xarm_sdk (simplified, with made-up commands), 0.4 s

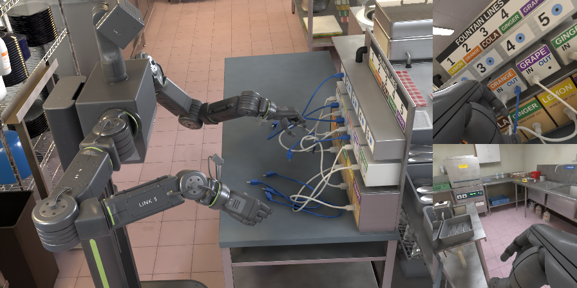R 447 -365 360, 45 54 -71, 77 -64 0, 15, tips 12 20 105, 13 59 106, 5 36 62, -8 33 55, -18 32 50. L 585 168 235, 41 -2 -91, -89 -21 -40, 16, tips 13 -19 104, 13 -59 105, 6 -36 62, -9 -34 55, -18 -33 50. Base. Camera 439 -1301 1178, -8 83 -55, 100 3 -9
right.set_servo_cartesian([446.5, -364.5, 360.2, -179.9, -44.9, 50.1])
right.set_gripper_position(159)
right.move_thumb(12.3, 19.7, 104.6)
right.move_index(12.7, 58.7, 105.6)
right.move_middle(5.5, 36.1, 61.7)
right.move_ring(-8.4, 33.5, 55.2)
right.move_little(-17.6, 32.3, 50.1)
left.set_servo_cartesian([585.2, 168.5, 234.6, -156.5, -6.1, -79.6])
left.set_gripper_position(169)
left.move_thumb(12.5, -19.3, 104.2)
left.move_index(13.0, -59.3, 105.1)
left.move_middle(5.5, -36.5, 62.3)
left.move_ring(-8.5, -33.7, 55.1)
left.move_little(-17.8, -33.0, 50.2)
base.move(0.0, 0.0, 0.0)

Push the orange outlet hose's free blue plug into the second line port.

right.set_servo_cartesian([446.4, -364.5, 360.3, -179.9, -44.9, 50.1])
right.set_gripper_position(157)
right.move_thumb(12.5, 20.2, 104.8)
right.move_index(12.7, 58.2, 105.5)
right.move_middle(5.4, 36.4, 62.3)
right.move_little(-17.5, 32.3, 50.2)
left.set_servo_cartesian([574.8, 165.5, 217.4, -157.9, 6.0, -92.7])
left.move_thumb(12.6, -19.2, 104.1)
left.move_index(12.6, -58.8, 105.1)
left.move_middle(5.5, -36.5, 62.4)
left.move_ring(-8.5, -34.1, 55.0)
left.move_little(-17.7, -32.5, 49.6)
